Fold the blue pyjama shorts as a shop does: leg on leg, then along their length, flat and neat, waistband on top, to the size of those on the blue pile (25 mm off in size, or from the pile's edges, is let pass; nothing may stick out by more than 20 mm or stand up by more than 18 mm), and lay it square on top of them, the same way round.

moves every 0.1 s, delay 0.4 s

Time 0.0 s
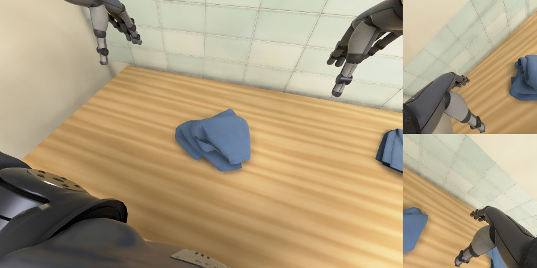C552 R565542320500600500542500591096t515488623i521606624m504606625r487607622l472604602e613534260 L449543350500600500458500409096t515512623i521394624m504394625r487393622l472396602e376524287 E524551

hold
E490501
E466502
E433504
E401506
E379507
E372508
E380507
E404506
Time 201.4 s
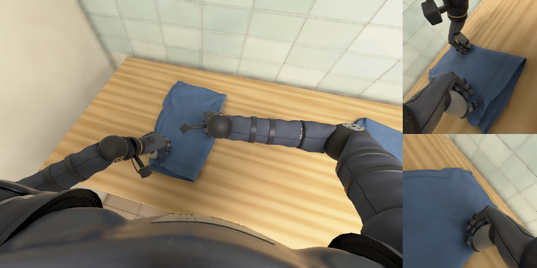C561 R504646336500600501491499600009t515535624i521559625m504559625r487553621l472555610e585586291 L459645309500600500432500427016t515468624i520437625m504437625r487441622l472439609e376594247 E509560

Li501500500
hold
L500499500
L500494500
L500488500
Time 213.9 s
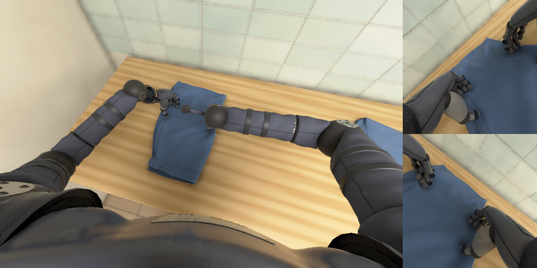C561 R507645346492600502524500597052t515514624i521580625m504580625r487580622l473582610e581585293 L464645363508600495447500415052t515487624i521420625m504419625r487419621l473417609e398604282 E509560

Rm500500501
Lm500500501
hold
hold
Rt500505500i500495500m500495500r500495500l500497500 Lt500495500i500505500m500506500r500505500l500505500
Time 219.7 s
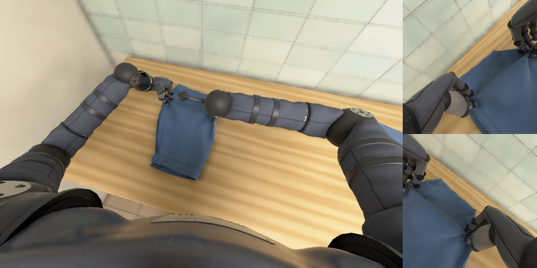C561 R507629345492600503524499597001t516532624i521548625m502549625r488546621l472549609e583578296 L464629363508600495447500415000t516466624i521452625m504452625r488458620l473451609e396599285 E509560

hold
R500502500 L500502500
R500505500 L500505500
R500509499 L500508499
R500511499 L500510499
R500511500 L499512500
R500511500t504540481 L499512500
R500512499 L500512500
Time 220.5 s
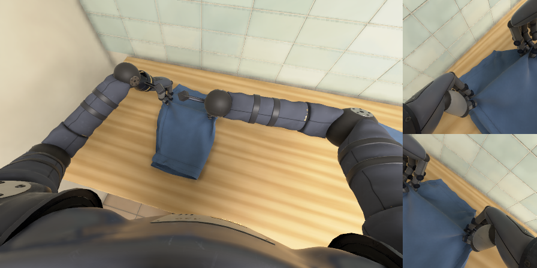C561 R507629345492600503524500597001t516533624i521549625m502549625r488546621l472549609e583578296 L464629363508600495447500415000t516466624i521452625m504452625r488458620l473451609e396599285 E509560

R500512499 L500511500
R500512500t504540480 L500511500
R500512500 L500512499
R500512500 L500512499
R500511500e499508496 L500511500
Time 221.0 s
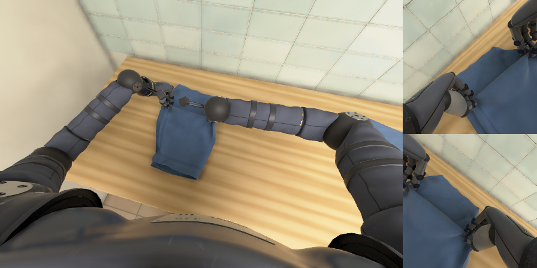C561 R507636345492600502524500597001t516533625i521549625m502549625r488546621l472549609e582580295 L464636363508600495447500415000t516466624i521452625m504452625r488458620l473451609e397601284 E509560

R500509500 L499509500
R500507499 L499506500
L500504500
R501503500
hold
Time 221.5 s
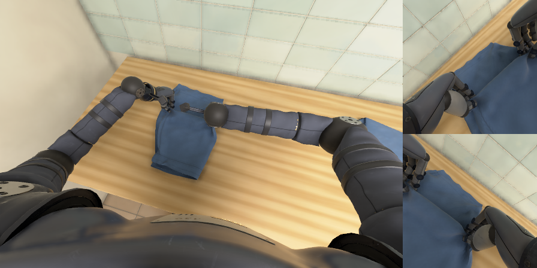C561 R507642345492600502524500597001t516533625i521549625m502549625r488546621l472549609e582584294 L464642363508600495447500415000t516466624i521452625m504452625r489458620l473451609e398603282 E509560

hold
hold
L499497501500500501500t503465483i497520490m501508495r500498500l499499500
L497495501t501481493i499503498m500494500r498485503l496488503
L496495502t499510500i500478502m499475502r497467504l498477503
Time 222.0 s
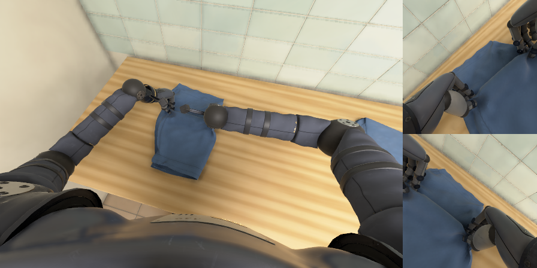C561 R507643345492600503524499597001t516533625i521549625m502549625r488546621l472549609e581585293 L464644362508600495447500415000t516466624i521452625m504452625r489458620l473451609e398603282 E509560

L496496502t499527501i500466502m499464502r499460502l501469501
L495498503t499534501i500465499m500472500r500472499l503472497
L495499503t499522500i500478498r502487498l502483497
L495500503t500507499i500492498m500494498r501494499l501492498
L494500503
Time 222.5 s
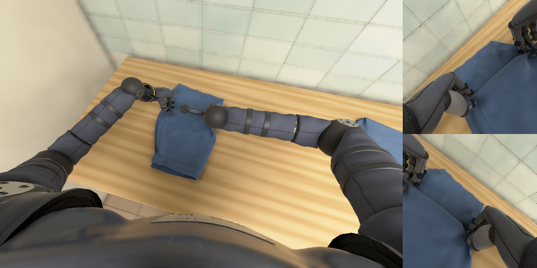C561 R507643345492600503524499597001t516533625i521549625m502549625r488546621l472549609e581585293 L462642363507600495447500415002t516463623i521447626m504444625r487444623l469440612e397603282 E509560

L494501503
L494501503m500499500l500498499
L493501503
L494501503500499500500l500498499
L496501502l499496499
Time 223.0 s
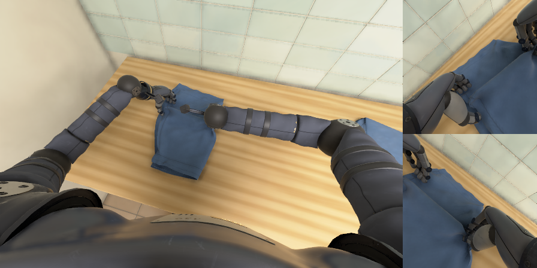C561 R507643345492600503524499597001t516533625i521549625m502549625r488546621l472549609e581585293 L459641364507600495447500415064t515493624i521414625m504415625r488414622l473413610e396601282 E509560

hold
hold
Ll500499500
Lt500495500i500505500m500504500r500504500l500503500
L500498500500497501500t500494500i500506500m500505500r500505500l500504500
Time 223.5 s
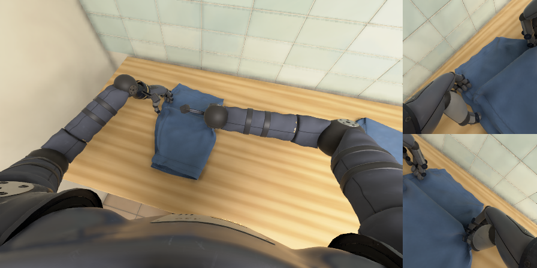C561 R507643345492600503524499597001t516533625i521549625m502549625r488546621l472549609e581585293 L456642366507600495448500415064t515493624i521414625m504414625r488413622l473413610e395601282 E509560

L499496499501493501500i500506500m500505500r500505500l500505500
L497494499501490502500t500497500i500502500m500501500r500506500l500507500
L496494499501487502500t500486499i500507500m500504500r500506500l500507500
L496497498501485502500t500497500i500502500m500501500
L495500497501485503500t501488499i500508500m500505500r500505500l500504500
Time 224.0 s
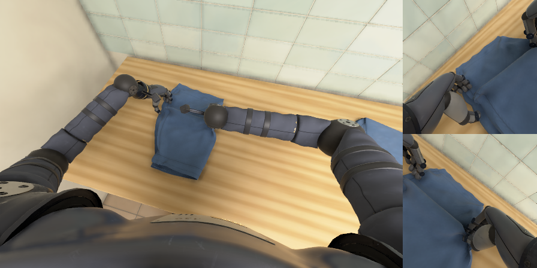C561 R507643345492600503524499597001t516533625i521549625m502549625r488546621l472549609e581585293 L456642366507600495450499414058t515490624i521417625m504417625r488416622l472413609e395601282 E509560

L495501498501485503500t500506500i500497500m500500501r500497500l500497500
L496502498500486503500i500497500m500500501
L497502498500489503500m500499500
L498504499500491502500
L500507499500495501500
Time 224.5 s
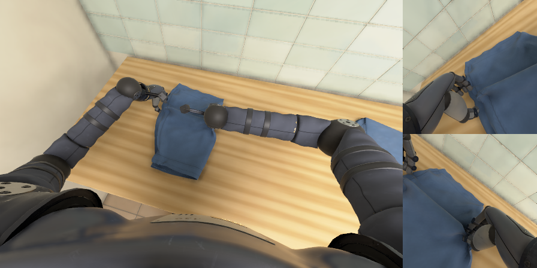C561 R507643345492600503524499597001t516533625i521549625m502549625r488546621l472549609e581585293 L453640365503600499475500403040t516479624i521425625m504422625r488424622l472422609e396603279 E509560

L501510499
L501509499
L501507500
hold
L500501500
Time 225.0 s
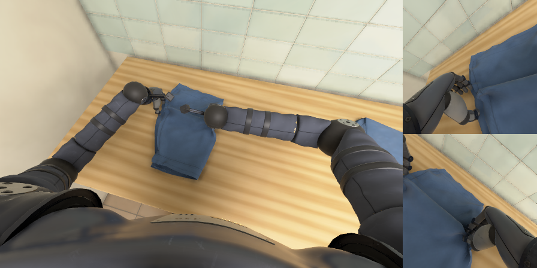C561 R507643345492600503524499597001t516533625i521549625m502549625r488546621l472549609e581585293 L452642364500600500492500400050t515486624i521421625m504421625r488420622l472418609e399607278 E509560

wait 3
L501501500
L501502500
L500503500
L500503500
L500503500
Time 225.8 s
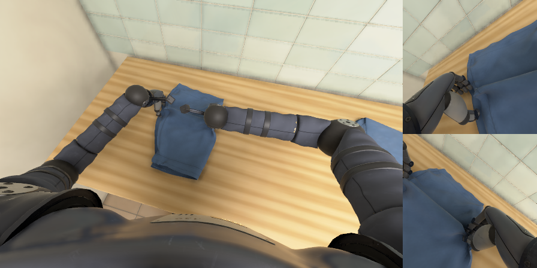C561 R507643345492600503524499597001t516533625i521549625m502549625r488546621l472549609e581585293 L452645364500600500492500400050t515486624i521421625m504421625r488420622l472418609e400607277 E509560

L500503500
hold
L500502500
Lt500500501
hold
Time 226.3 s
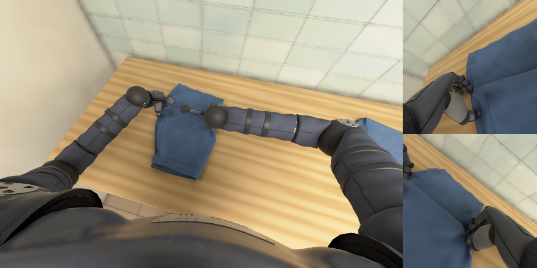C561 R507643345492600503524499597001t516533625i521549625m502549625r488546621l472549609e581585293 L452646364500600500492500400050t515486624i521421625m504421625r488420622l472418609e400608277 E509560

Lm500499500
hold
L500503500t500496500i500504500m500504500r500504500l500504500
Lt500495500i500505500m500505500r500505500l500505500
Lm500505500r500505500l500505500
Lt500495500i500505500m500505500r500505500l500505500
Lt500495499m500505500r500505500l500505500
Li500504500m500505500r500505500l500505500
Lt500495500i500505500m500505500r500505500l500505500
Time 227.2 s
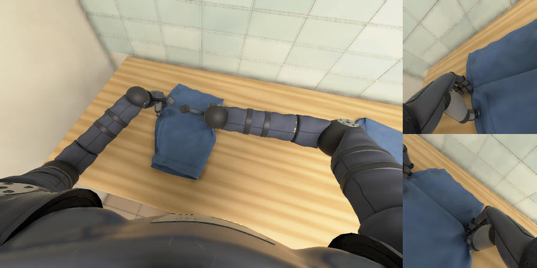C561 R507643345492600503524499597001t516533625i521549625m502549625r488546621l472549609e581585294 L452646364500600500492500400046t515485625i521423625m504424625r488423622l472421609e400608277 E509560

Lt500496500m500505500r500505500l500505500
Lt500496500i500505500m500505500r500505500l500505500
Lt500495500i500505500m500505500r500505500l501505500
L500504500t500495500i500505500m500505500r500505500l501505500
Lt500495500i500506500m500505500r500505500l500505500
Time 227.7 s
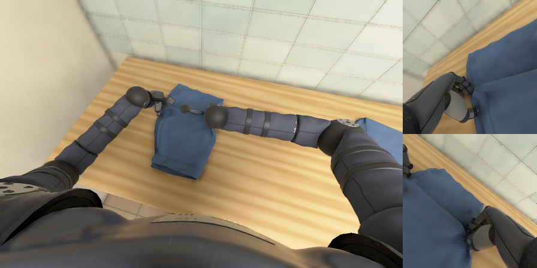C561 R507643345492600503524499597001t516533625i521549625m502549625r488546621l472549609e581585294 L452646364500600500492500400036t515480624i521427625m504431625r488430622l472429609e400608277 E509560

Lt500494500i500506500m500505500r500505500l500505500
Lt500493500i500506500m500505500r500506500l500505500
Lt500493500i500507500m500505500r500506500l500505500
Lt500492500i500507500m500505500r500506500l500505500
Lt499492499i500508499m500505500r500506500l500505500
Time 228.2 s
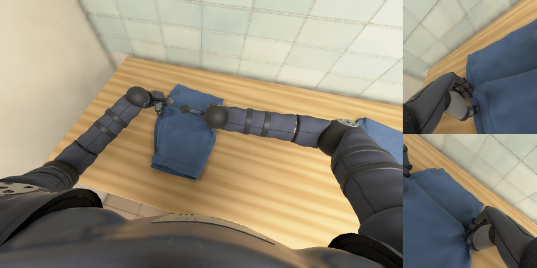C561 R507643345492600503524499597001t516533625i521549625m502549625r488546621l472549609e581585294 L452646364500600500492500400025t515476625i521433626m504439625r488438622l473436609e400608277 E509560

Lt499491499i500509499m500506500r500506500l500505500
Lt499491499i500508499m500506500r500506500l500505500
Li500507499m500505500l500505500
Lt500497499i499508499m500504500
Li499507499m500501500
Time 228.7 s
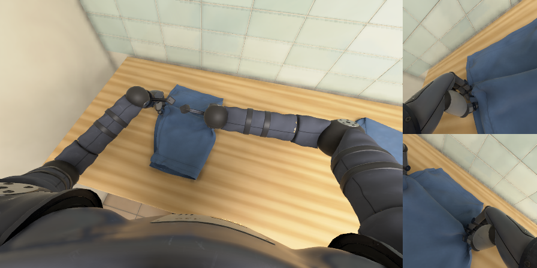C561 R507643345492600503524499597001t516533625i521549625m502549625r488546621l472549609e581585294 L452646364500600500492500400013t516470625i521439626m504445626r488446622l472443609e400608277 E509560

Li499507498m500501499
Lt501482495i499507497m501504498
Lt503468488i499512494m501507496
Lt505457479i498518490m501511494
Lt505457479
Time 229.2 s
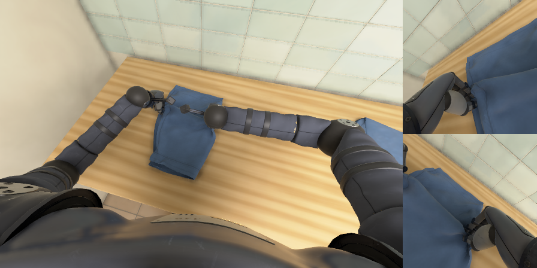C561 R507643345492600503524499597001t516533625i521549625m502549625r488546621l472549609e581585294 L452646364500600501491501400003t515468625i521447626m504452626r488453622l472450609e400608277 E509560

Li497519490m501512494
hold
hold
hold
Li497523489m501503498
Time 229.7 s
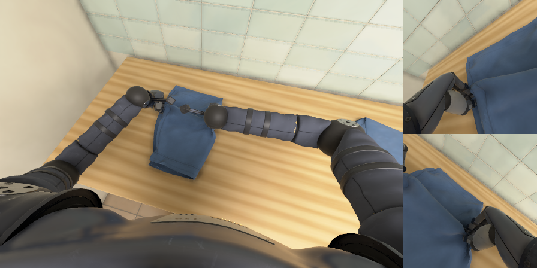C561 R507643345492600503524499597001t516533625i521549625m502549625r488546621l472549609e581585294 L452646364500600500492500400000t516465625i522449626m505452625r488453622l472451609e400608277 E509560

hold
L500503500
R501500501 L500501501i497524489
R501498501499500500500 L500497501
R500496500 L500491502499501500500i497525488
R500493500 L500487502500503500500t505464480
R500490500500499500500 L500485502500504500500i496527488
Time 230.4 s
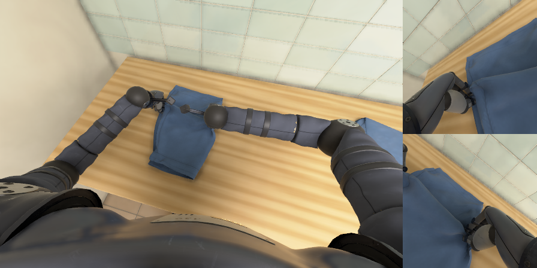C561 R507643345492600503524499597001t516533625i521549625m502549625r488546621l472549609e581585294 L452646364500600500491500400000t515460624i522446626m504460622r488453622l472451609e400608277 E509560

R500489500 L500486501500505499500
R500489500 L500486502500505499500
R500488500 L500486502500505499500
R500487500 L501486502500505499500
R500487500 L501486501499505499500
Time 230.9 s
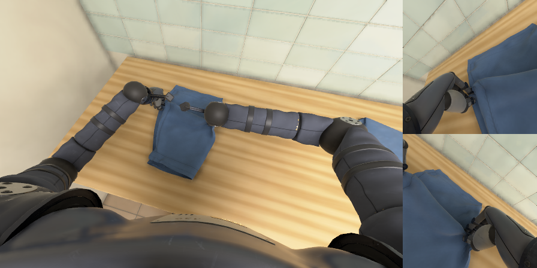C561 R507640345492600502524500597001t516533625i521549625m502549625r488546621l472549609e582583294 L452641364500600499488499401000t515458624i522444627m504459622r488453622l472451609e399606279 E509560

R500486500 L501485502499505498500
R500485500 L500486502500505498500
R500484500 L500486501500506499500
R500484500 L501486501500505499500
R500487500 L501489501500504499500
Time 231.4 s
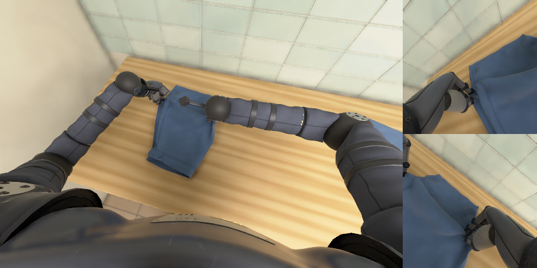C561 R507634345492600502523500597001t516533625i521549625m502549625r488546621l472549609e583580295 L453634365502600499479499402000t516457624i523444627m504460622r488453622l472451609e397603281 E509560

R500491500 L500493501
L500497501
hold
hold
hold
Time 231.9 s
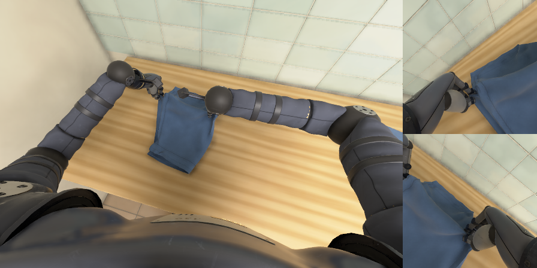C561 R507626345492600502523500597001t516533625i521549625m502549625r488546621l472549609e583576297 L453627366504600498470500405000t516457624i523444627m504460622r488453622l472451609e395600284 E509560

hold
R500494499 L500494499500501500500
R500488499 L500488499
R501481500 L499481500
R501477500e500492503 L499477500
R500475500 L500474500
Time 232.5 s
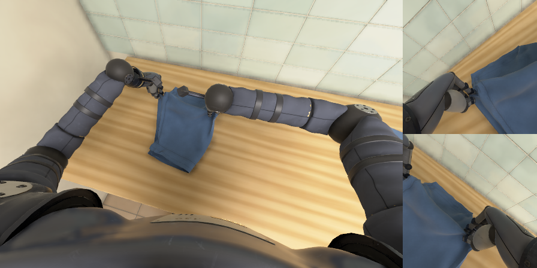C561 R507625345492600502523500597001t516533625i521549625m502549625r488546621l472549609e583575297 L453625366504600498469500405000t516457624i523444627m504460622r488453622l472451609e395599284 E509560

R500474500 L500474500
R500474500 L499474500500500499500
R500474499 L500474500
R500474499499500500500 L500474500499500500500
R500473500 L501472500
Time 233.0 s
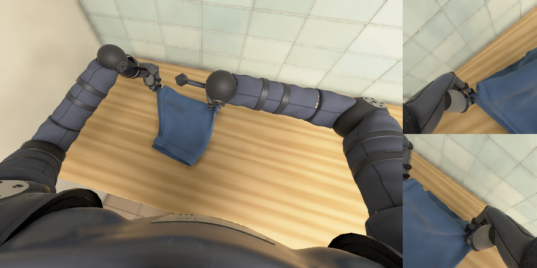C561 R507613345491600502523500597001t516533625i521549625m502549625r488546621l472549609e584571299 L453614366504600498468500405000t516457624i523444627m504460622r488453622l472451609e394596287 E509560

R501472500498500500500 L501472500498500500500
R500471500e497488504 L500471500
R500471500498500500500 L500471500498500501500
R501473500498499501500 L501472500
R502475500e502480502 L501475500499500501500
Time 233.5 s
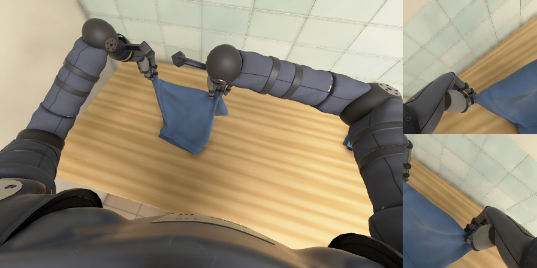C561 R507598345491600501523501597001t516533625i521549625m502549625r488546621l472549609e584564301 L453599366505600497468499405000t516457624i523444627m504460622r488453622l472451609e395591293 E509560

R502477500499500500500e503475502 L501477500498500501500
R502480499498499500500e503480501 L502480499
R502483499498498500500 L502484498498499500500
R505485499498498500500 L505485497498498500500
R509485498498497500500 L508485496499497500500e502488508
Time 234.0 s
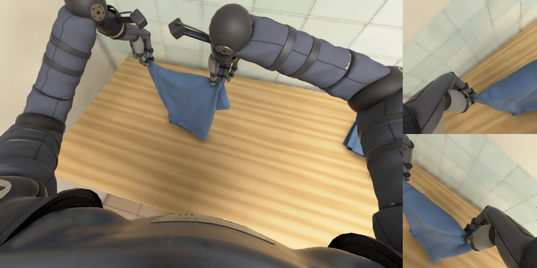C561 R507584345490600498522504597001t516533625i521549625m502549625r488546621l472549609e583555303 L453584366504600494468496405000t515457624i523444627m504460622r488453622l472451609e397584301 E509560

R513486497498497501500 L511486493499497501500e498482508
R515487496498497501500 L514486490498497501500e498481508
R518487495499497500500 L516487489498497500500e502482509
R521487495499497500500 L518488488499497500500e503482509
R524489495498497500500 L521489486499497500500e503480509
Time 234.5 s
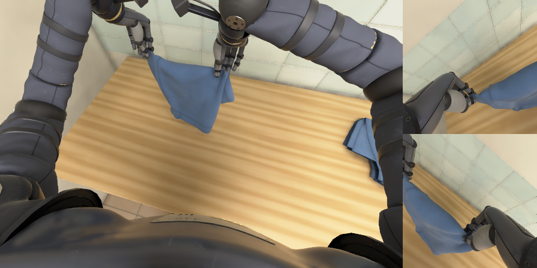C561 R510575344490599494518508598001t516533625i521549625m502549625r488546621l472549609e585548302 L456576365503600491471493404000t515457624i523444627m504460622r488453622l472451609e400578306 E509560

R526490494498497500500 L523489484498497500500e503477509
R528491493498497500500 L525490483498497500500e506476510
R529493493498498500500 L527492482498497500500e507476510
R531495492498497500500 L529494481498497500500e509476510
R531495493498497500500 L529495481499497500500e512476510
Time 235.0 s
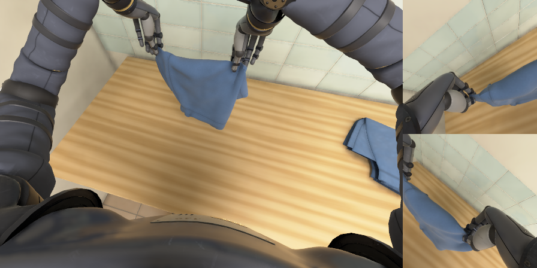C561 R520569342490599491513510599001t516533625i521549625m502549625r488546621l472549609e595546298 L465570359503599489477490403000t515457624i523444627m504460622r488453622l472451609e401567311 E509560

R526497494499498500500 L524497484499497500500e510481508
R519498495499498500500 L516498489499498500500e507483505
R509499498499499500500 L508499494
hold
R499500500
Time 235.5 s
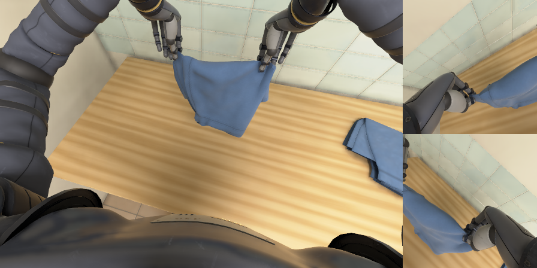C561 R538565338490599487508513599001t516533625i521549625m502549625r488546621l472549609e607546289 L481566348503599486483487402000t515457624i523444627m504460622r488453622l472451609e405555317 E509560

hold
hold
hold
hold
hold
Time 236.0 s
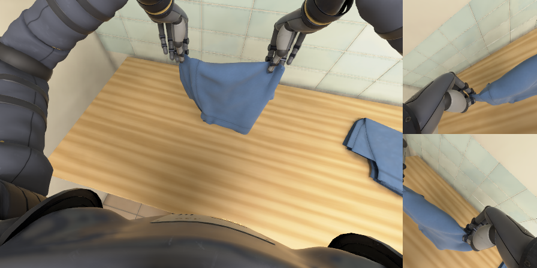C561 R542565337490599486507514599001t516533625i521549625m502549625r488546621l472549609e611546285 L485566346503599485485486402000t515457624i523444627m504460622r488453622l472451609e407550318 E509560

hold
hold
hold
hold
hold
